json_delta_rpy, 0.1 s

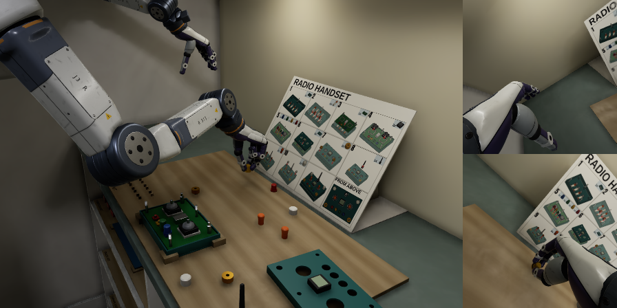R 616 -165 58, 1 0 -100, 100 0 1, 5, tips 15 36 124, 24 56 125, 6 56 126, -10 40 60, -21 40 54. L 665 167 268, 0 0 -100, -100 1 0, 96, tips 15 12 123, 21 -106 124, 4 -106 125, -13 -106 122, -28 -104 102. Base. Camera 21 -934 509, 53 75 -39, 82 -58 0

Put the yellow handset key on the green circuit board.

{"right": {"position": {"x": -24.6, "y": -7.6, "z": 8.6}, "grip": 0.00, "ring": {"ring_x": 0.1, "ring_y": 0.9, "ring_z": -1.2}, "little": {"little_x": -0.4, "little_y": 1.1, "little_z": -1.7}}}
